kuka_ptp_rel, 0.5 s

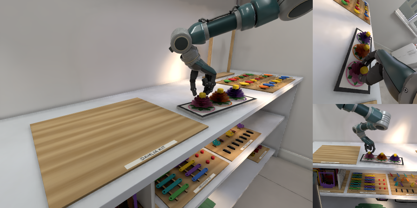R joints 2 65 -29 103 40 -105 151, 316 -459 78, 0 -1 -100, -59 -81 1, 36, tips 15 21 124, 24 72 125, 6 72 125, -10 40 66, -21 39 60. Torso joints 812. Base. Camera 100 158 261, 54 -77 -35, -82 -57 -2

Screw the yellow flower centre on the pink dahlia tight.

PTP_REL {A1 -1.63, A2 0.74, A3 0.36, A4 1.44, A5 0.38, A6 0.37, A7 1.26}
GRIP(36.7)
